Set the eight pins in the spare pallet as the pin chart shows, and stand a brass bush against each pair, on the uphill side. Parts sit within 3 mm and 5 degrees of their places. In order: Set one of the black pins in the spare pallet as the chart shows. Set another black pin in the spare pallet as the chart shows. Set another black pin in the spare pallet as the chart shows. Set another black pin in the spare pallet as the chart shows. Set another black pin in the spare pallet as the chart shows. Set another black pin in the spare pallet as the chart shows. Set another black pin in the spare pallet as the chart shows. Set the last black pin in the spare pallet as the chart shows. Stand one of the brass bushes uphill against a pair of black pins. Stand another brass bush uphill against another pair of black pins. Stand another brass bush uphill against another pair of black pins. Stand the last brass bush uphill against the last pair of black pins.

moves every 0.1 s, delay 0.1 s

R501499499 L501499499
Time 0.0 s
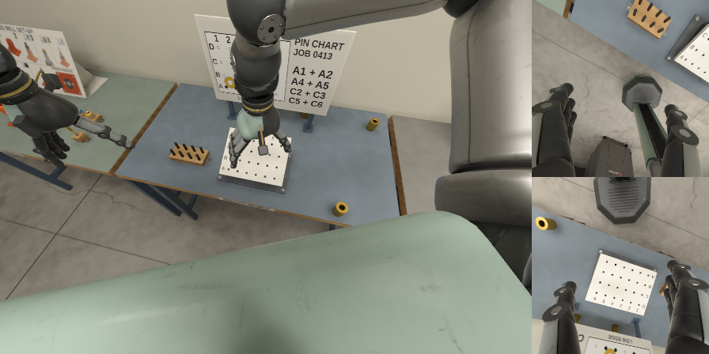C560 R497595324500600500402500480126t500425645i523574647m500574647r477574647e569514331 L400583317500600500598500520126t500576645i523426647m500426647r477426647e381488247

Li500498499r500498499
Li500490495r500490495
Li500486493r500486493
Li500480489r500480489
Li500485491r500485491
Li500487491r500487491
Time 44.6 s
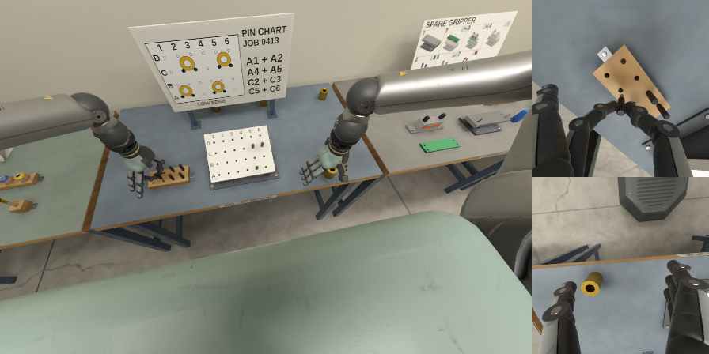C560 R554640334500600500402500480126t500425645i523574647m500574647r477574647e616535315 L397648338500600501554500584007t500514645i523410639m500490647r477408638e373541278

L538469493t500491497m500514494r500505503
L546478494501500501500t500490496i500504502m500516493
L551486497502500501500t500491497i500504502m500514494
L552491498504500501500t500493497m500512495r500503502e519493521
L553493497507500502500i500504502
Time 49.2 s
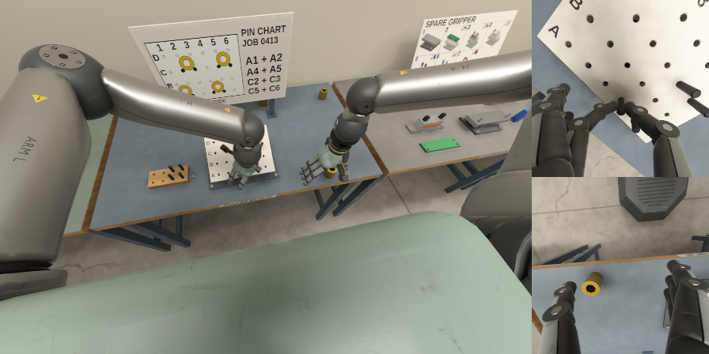C560 R553640334500600500402500480126t500425645i523574647m500574647r477574647e615534315 L482648344489593535556476580007t500514645i523422645m500490647r477422645e430541313

Lt500494498m500510496
Lt500498500m500503499
Lt500501500m500499500
hold
Lt500501500
Lt500501500m500500499
Lt500504500m500497500
Lt500508500i500492496m500492500r500492496
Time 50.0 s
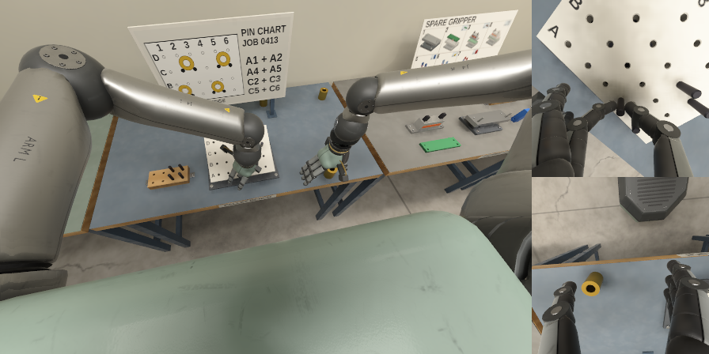C560 R553640334500600500402500480126t500425645i523574647m500574647r477574647e615534315 L482648344489593535555476580010t500516645i523422645m500487647r477422645e430541313

Lt500509500i500486492m500490500r500486492
Lt500506500i500484491m500493500r500486492
Lt500502500i500485490r500487491
Li500489491r500489492
L500497498i500495495r500491493
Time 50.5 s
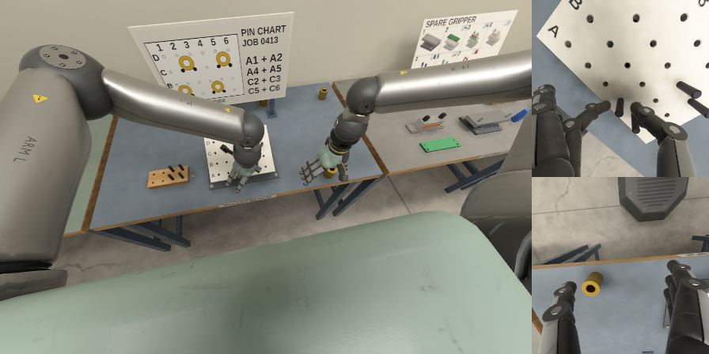C560 R553640334500600500402500480126t500425645i523574647m500574647r477574647e615534315 L482648344489593535555476580028t500524645i523405636m500478647r477407637e430541313

L501488494i500496497r500494495
L499480491i500498498
L484481491498500499500
L466487492495500498500i500496496r500499499
L454495496494500498500i500492493
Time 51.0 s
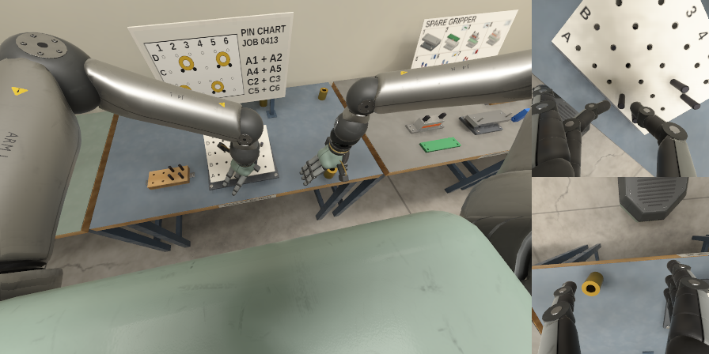C560 R553640334500600500402500480126t500425645i523574647m500574647r477574647e615534315 L480642342489593534556477580028t500524645i523404635m500478647r477398630e425536312

L448501499493500498500
L448504499493500498500
L449504499493500498500i500497497e458499479
L449503499493500498500i500499499e461498477
L448503500493500498500i500499499e464499476
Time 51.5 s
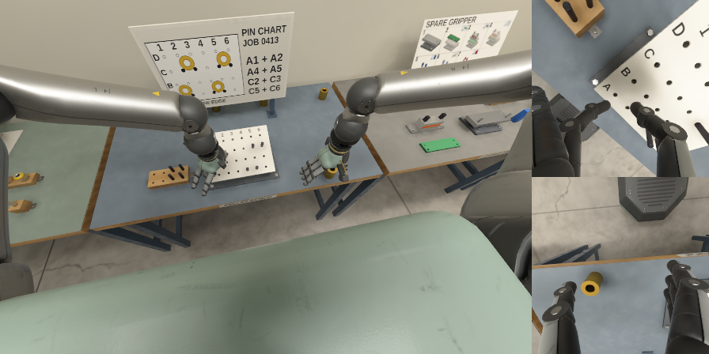C560 R553640334500600500402500480126t500425645i523574647m500574647r477574647e616535315 L454642340493597522555485582028t500524645i523398630m500478647r477398629e400535302

L447505498493500498500i500498498
L447504498493500498500
L448502500493500498500
L448501501493500498500
L452502500493500498500
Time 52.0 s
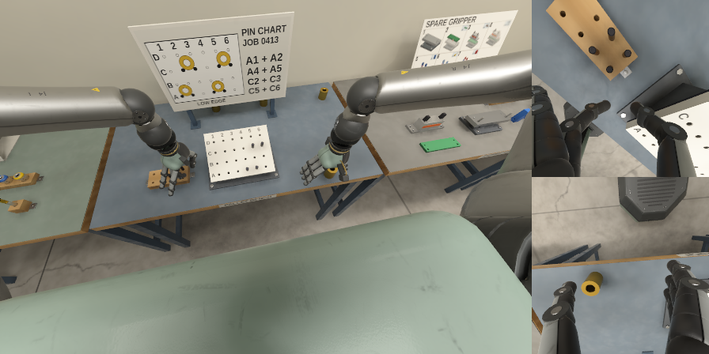C560 R553639334500600500402500480126t500425645i523574647m500574647r477574647e616534315 L425644340497600509554494584028t500524645i523399631m500478647r477398629e382535288

L456505500494500498500
L470514500496500499500
L484523500
L494525500e501521504
L498521500e502519504
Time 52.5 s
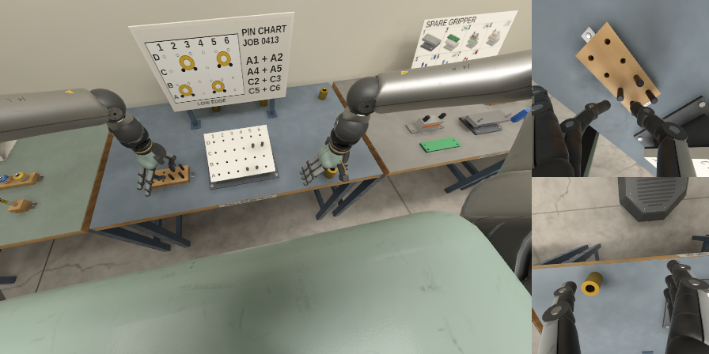C560 R554639334500600500402500480126t500425645i523574647m500574647r477574647e616534315 L406651341500600500555500584028t500524645i523399631m500478647r477398629e378539284

L500512499
hold
hold
hold
hold
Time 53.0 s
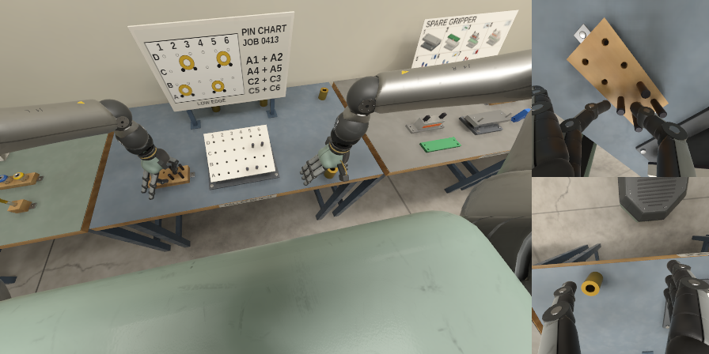C560 R553639334500600500402500480126t500425645i523574647m500574647r477574647e616534315 L405657341500600500555500584028t500524645i523399631m500478647r477398629e378543285

hold
hold
L501499499
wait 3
Lt500495500i500498498m500505500
Lt500494500m500506500
L499499499t500494500m500506500
